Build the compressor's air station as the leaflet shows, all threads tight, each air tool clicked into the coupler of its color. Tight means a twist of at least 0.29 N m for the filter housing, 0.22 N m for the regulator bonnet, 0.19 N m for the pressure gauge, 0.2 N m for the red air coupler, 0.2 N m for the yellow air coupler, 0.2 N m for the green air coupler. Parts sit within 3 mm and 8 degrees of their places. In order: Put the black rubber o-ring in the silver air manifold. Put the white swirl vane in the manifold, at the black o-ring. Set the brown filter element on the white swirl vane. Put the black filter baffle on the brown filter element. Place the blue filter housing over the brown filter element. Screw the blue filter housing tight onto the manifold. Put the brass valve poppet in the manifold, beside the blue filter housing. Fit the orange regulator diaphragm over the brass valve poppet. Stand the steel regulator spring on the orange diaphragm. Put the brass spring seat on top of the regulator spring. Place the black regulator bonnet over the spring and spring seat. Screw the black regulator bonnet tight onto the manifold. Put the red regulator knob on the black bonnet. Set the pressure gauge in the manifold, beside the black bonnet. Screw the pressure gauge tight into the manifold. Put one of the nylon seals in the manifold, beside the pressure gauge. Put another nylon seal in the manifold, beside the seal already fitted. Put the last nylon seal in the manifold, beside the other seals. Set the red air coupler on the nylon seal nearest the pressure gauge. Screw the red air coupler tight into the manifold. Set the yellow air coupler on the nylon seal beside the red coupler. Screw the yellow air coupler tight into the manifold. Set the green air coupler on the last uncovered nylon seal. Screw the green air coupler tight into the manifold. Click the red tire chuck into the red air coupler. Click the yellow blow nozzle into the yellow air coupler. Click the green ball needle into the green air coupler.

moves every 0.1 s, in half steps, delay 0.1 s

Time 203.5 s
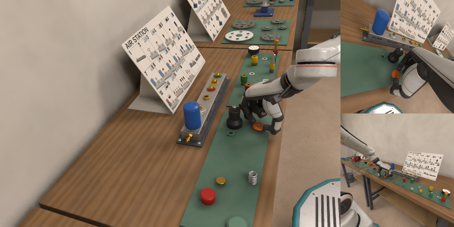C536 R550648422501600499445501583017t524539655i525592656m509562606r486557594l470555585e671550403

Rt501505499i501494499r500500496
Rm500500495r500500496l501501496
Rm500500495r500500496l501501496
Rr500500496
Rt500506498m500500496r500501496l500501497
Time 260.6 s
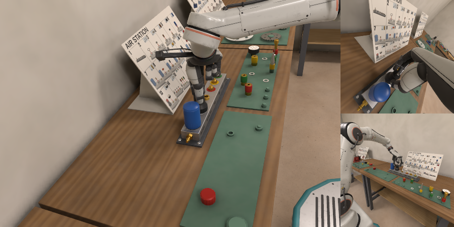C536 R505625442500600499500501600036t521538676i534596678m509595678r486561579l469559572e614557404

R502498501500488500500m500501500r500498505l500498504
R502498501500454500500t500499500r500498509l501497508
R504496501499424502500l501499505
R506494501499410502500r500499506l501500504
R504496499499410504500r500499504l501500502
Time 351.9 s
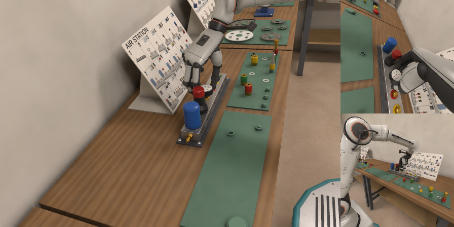C536 R513630459501600501417501444041t521535676i534598678m508598678r486557586l470557577e622557423

Ri499491498m500492498r500501496l500501497
Rt501514497m500493498
Rt501513497i499492498r499502498l500501498
R502496500500504500500t501512498m500494498l500501499
R502496500500528500500r499502499
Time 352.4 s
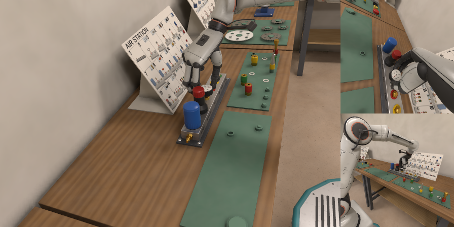C536 R512630459501600501417501445042t521535676i534598678m509598678r486559581l469558573e622557423

R504496499500556500500t501511498r500502499
R503496497500568502500i498493498
R503496497500564502500
R504496499502558501500
R502496500502554501500
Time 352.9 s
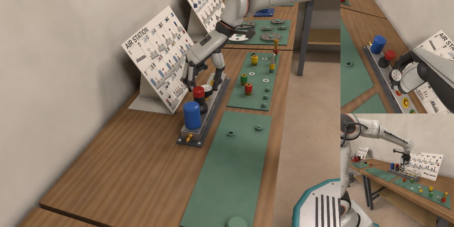C536 R512630459502600499401501487042t521535677i534598678m509598678r486561579l469559572e631552415

R501496498502552501500t502513497i499492498m500493498
R503496497502552500500
R501498498502552500500
R501498498502550500500t502513497i499491498
R501496498502550500500t502514497m500492498
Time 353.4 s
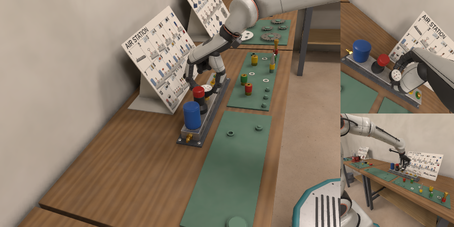C536 R512630459501600499407502536042t521535676i534598678m509598678r486561579l469559572e638550409

R501498498502552500500t502515497
R501498498502556500500
R501498498502558500500
R500498498502562500500
R500498498501576498500
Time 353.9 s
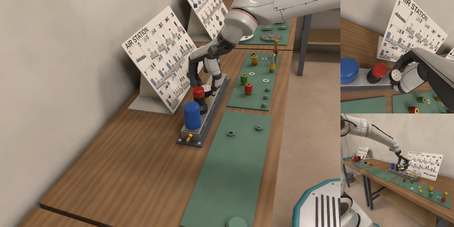C536 R512630459500600498436501577042t521535676i534598678m509598678r486561579l469559572e636550407

R500498498501584498500t501511498i499493499m500494498
R500498498501558498500t500504500i500498500m500498500
R500498498501524498500t500499500i500501500m500501500
R502498500500506498500t501499500i500502500m500501500
R502498500500496498500t501499500i500502500m500502500
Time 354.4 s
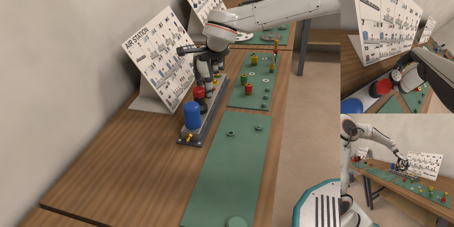C536 R512630459499600499485501599044t520534677i534599678m509599679r486561579l469559572e624553407

R502498500500462498500t501498500i500502500m500502500
R502498500500426498500t501496500i500504500m500504500
R504498501500420502500i500503500
R504498501499430502500r500499501l500499501
R504496501499440502500r500498506l501498505
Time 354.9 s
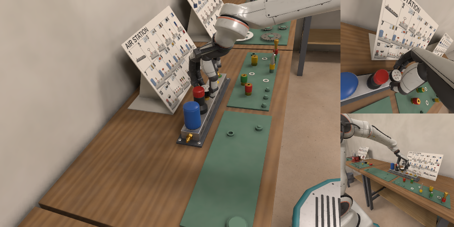C536 R512630459502600499445502584052t521530677i534603678m509604679r486561579l469559572e633551407

R504496501499440502500i499500500m500500499r500498505
R504496501499446504500r500498509l501498508
R503498503499450504500l500499505
R503498503499450502500r500499507l500500504
R502498501499450502500r500500503l501500502
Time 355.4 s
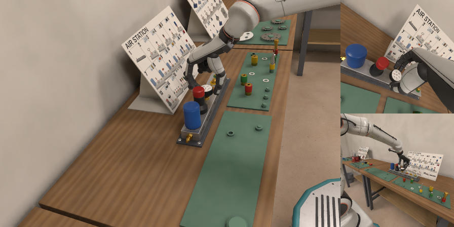C536 R512630458502600500410502544053t521529677i533604678m509604678r486558589l469556581e638550408

R502498501499450502500r500500503l501500502
R502500501498448500500
R500500502496448501500l500499502
R500498502496446501500
R502498501498440500500
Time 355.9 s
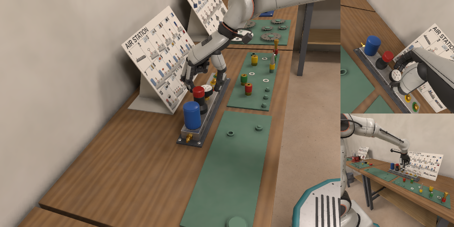C536 R512630458502600501400502497054t521529677i533604678m509604678r486557594l470556584e634551413

R502498501498432500500
R502500501496438501500t500504500i500495500m500496500
R502500501496460499500t500505500i500494500m500495500
R502500500498484499500t500505500i500494500
R502498500498494499500t500504500i500499500m500495500
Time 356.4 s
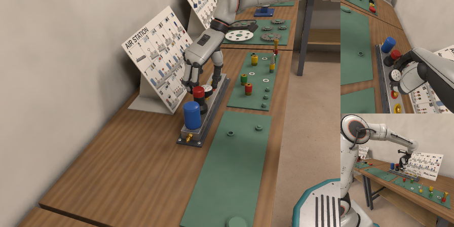C536 R513630459500600501415501447047t521532677i533600678m509601678r486557594l469555585e623556422

R502498500498506499500t500506499i500496499m500498499r500500499l501500499
R502500500500536500500t501515497i499491498m500494498r500500496l501501497
R504498499500562500500t502523494i499487497m499490497l501501496
R504498499500568500500t502521495i498489497m499491497r500500496l501501496
R502498500502562501500i498488497m500490497r500500496l501501496
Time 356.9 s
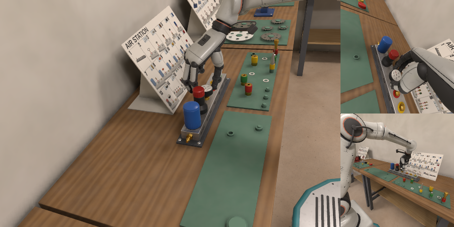C536 R513630459502600500406501467042t521535676i534598678m509599677r486557591l470556582e627554419

R501498498502556501500t502518496r500500496
R503498497502554501500i499489498m500491498r500501496l500501497
R503498497502554500500t502518496r500501496l500501497
R504498499502552500500t502517496m500492498r499501496l500501497
R501498498502550500500t502516497r499501496l500501497
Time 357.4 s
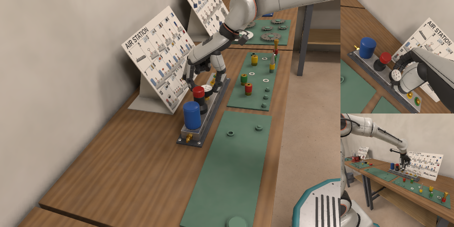C536 R512630459501600499402502521042t521536676i534598678m509599678r486558585l470558576e636550410

R501498498502550500500t502515497i498490498l500501497
R501498498502552500500t502514497m500493498r500502498l500501498
R501500498502554500500t502513497i499491498r500502498
R501500498501556498500
R501498498501556498500t502512497i499492498m499494498r499502499
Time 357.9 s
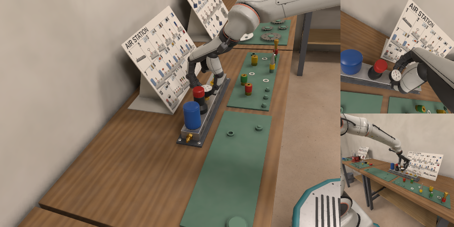C536 R512630459500600498423501564042t521535677i534598678m509599678r486560580l469559573e638550407

R501498498501564498500
R501500498501582498500
R500498498501578498500t501508499i499495499m500496499
R500498498501548498500t500501500i500499500m500499500r500499500
R502498500501518498500t500499500i500501500m500501500
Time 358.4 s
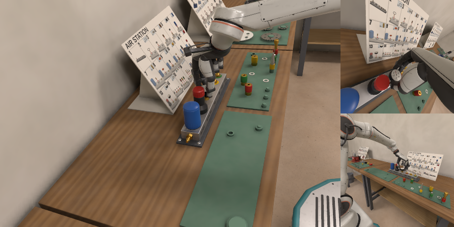C536 R512630459499600499477501597042t522535676i534598678m508599678r485561580l469559572e627552407

R502498500500506498500t500499500i500502500m500502500
R502500500500488498500t500498500i500502500m500502500
R502500500500450498500t500498500i500502500m500502500
R504498499500420500500t500496500i500503500m500504500
R504496501500420502500t500497500i500504500m500503500r500500501l500499501
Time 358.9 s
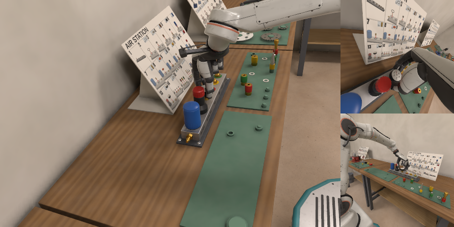C536 R512631459501600499470501595048t521532677i534601678m509602678r485560580l469559572e627552407

R504496501499434502500i500502500m500501500r500499502l501498503
R504496501499440502500r501496505l500499504
R503496503499444504500r500498508l502497505
R503498503499448504500r500500506l501498507
R502498501499450502500r500500504
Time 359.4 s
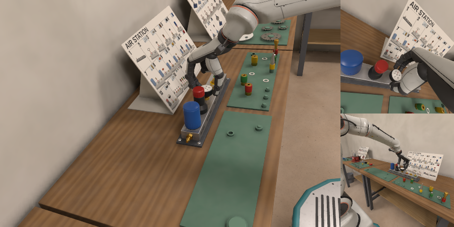C536 R512630459502600500419502558053t521529677i534604678m509604678r486557585l469557577e637550407

R502496501499450502500r500500503l500500505
R502496501499450502500r500500503
R502498501499450502500r500500503
R502498501498448500500r500500503
R500498502496446501500l501500501
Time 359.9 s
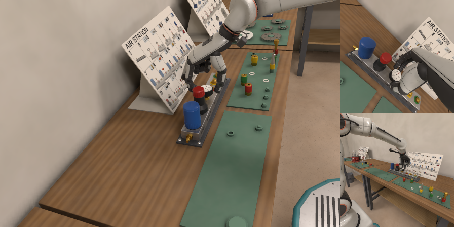C536 R512630458502600501401502514053t521529677i534604678m509604678r486558592l469555584e636550410

R500498502496444501500r500500501
R500500502498438500500
R502498501498434500500
R502500501496442501500t500505500i499493500m500495500
R502500501496468499500
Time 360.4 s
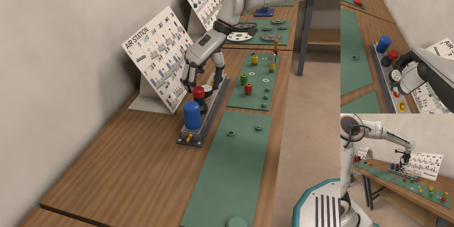C536 R512630458501600502409502459053t521529677i534604678m509604678r486557594l470555585e626554419

R500500500498488499500t500505500i500493500m500495500
R502498500t500499500i500499499m500496500
R502498500500510500500t501508499i499494499m500497499r500500499l500500499
R502498500500540500500t501518496i499490497m500493497r500500496l500500496
R504498499500564500500t502524494i499487497m500490496l501500496
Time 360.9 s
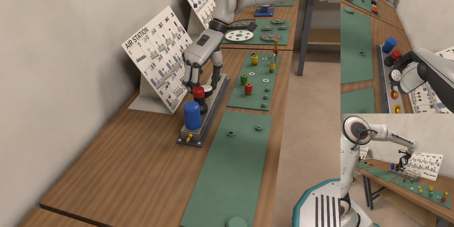C536 R512630459501600501415501448044t521533677i534598678m509598678r486557594l470555585e623556422

R504498499500568500500t502521495i499489497m500492497r500500496l501501496
R502496500500562502500i498488497m500491497r500500496l501501496
R501496498502556501500t503519496r500500496
R503498497502554501500t503518496i498489498m500491498r500501496l500501497
R503498497502554501500m500492498r499501496l500501497
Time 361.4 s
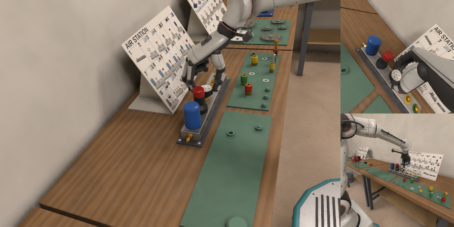C536 R512630459502600499400502502041t521535676i534597678m509598677r486557587l470557578e634551413

R503498497502552500500t502517496i499490498r499501496l500501497
R503498497502550500500t502516497r499501496l500501497
R501498498502550500500t502514497m500493498l500501497
R501498498502550500500t502513497i498491498r500502498l500501498
R501498498502554500500l500501499
